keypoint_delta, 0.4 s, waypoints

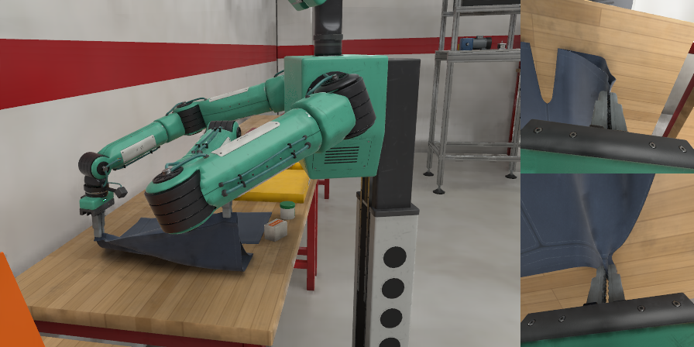R -498 518 1234, -7 100 2, -21 0 -98, 5. L -97 413 1100, 1 100 -1, -21 -1 -98, 3. Base. Camera 604, -1 27 96, 100 2 0

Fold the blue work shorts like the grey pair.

R504482511498501496500501506 L505467541499500497501500505 B500500500
